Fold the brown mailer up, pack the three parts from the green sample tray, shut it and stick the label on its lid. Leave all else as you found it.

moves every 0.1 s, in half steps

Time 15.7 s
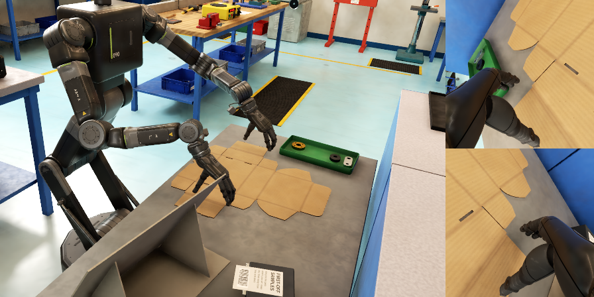C528 R508683520489598485596507471096t515488623i521606624m504606625r487607622l472604602e413645540 L553682619503598519416493553096t515512623i521394624m504394625r487393622l472396602e492627692

hold
hold
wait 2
L499496503
hold
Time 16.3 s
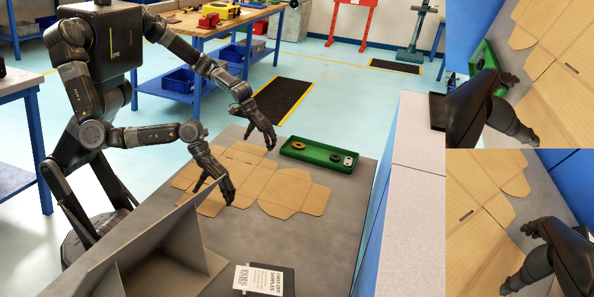C528 R508683520488598485596507471096t515488623i521606624m504606625r487607622l472604602e413645540 L553682619503598519416493553096t515512623i521394624m504394625r487393622l472396602e492627692

hold
hold
R496518502500498500500 L496518502
R495536504 L496538502499502498500
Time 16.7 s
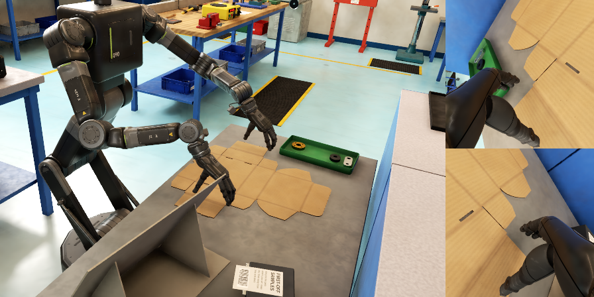C528 R508683520489598485596507472096t515488623i521606624m504606625r487607622l472604602e413645540 L553683620503598518416493553096t515512623i521394624m504394625r487393622l472396602e492627692

R495544504 L496546502
R498532501 L498534501
R498518501 L497518499500500500500
L497506499
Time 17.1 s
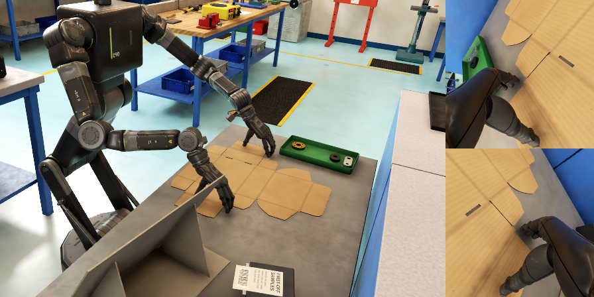C528 R508690520489598485596507472096t515488623i521606624m504606625r487607622l472604602e412647541 L553690620504598518416494554096t515512623i521394624m504394625r487393622l472396602e490630692

hold
hold
R492502517 L480500494
R483500534 L461498491
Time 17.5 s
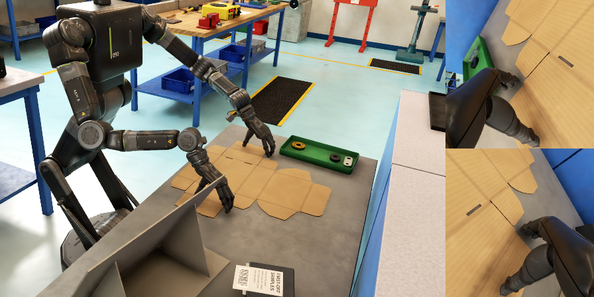C528 R507690521489598485596506472096t515488623i521606624m503607625r487607622l472604602e411647541 L552690619505598518416494554096t515512623i521394624m503393625r487393622l472396602e490630692

R461500544 L438498504
R439500541499498503500m501499501 L428498526501498502500e482506548
R427500537 L421498538
R426500540501496502500m501498501 L420500542501498502500m501501501
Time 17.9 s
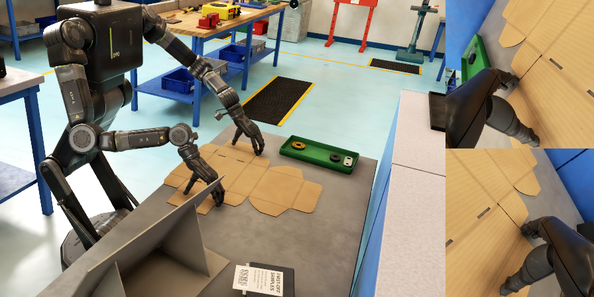C528 R498690529490598484596506473096t515488623i521607624m504608625r487607622l472604602e402652543 L539690622504598518415494553096t515512623i521394624m504393625r487393622l472396602e486632700

R427500537 L421500540501498502500
R429500537 L423500539
R429500537501498502500m500498500 L423500539501498502500m500501500
R431502536 L426500540
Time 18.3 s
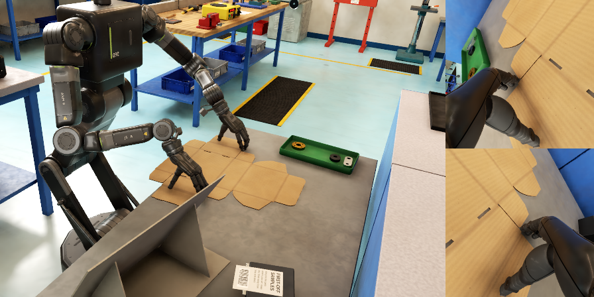C528 R485690536490598484596506474096t515488623i521607624m504607626r487607622l472604602e389655545 L524690630504598518415494552096t515512623i521394624m504392626r487393622l472396602e480633710

R446502526i500499501m500498500 L445500529501498502500m500502500
R466500513 L468500517
R485500505 L486500504
hold
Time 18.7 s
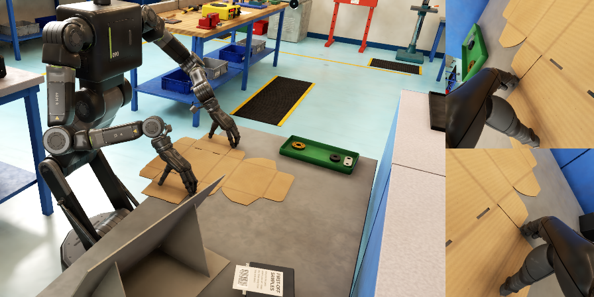C528 R477690540490598484597506475096t515488623i521605625m504605626r487607622l472604602e382656546 L516690634504598518414494551096t515512623i521394624m504394625r487393622l472396602e477633715

Ri501500500 Lm499501500
Li500501501
Ri501501500m500500499
R498492496 L502490504
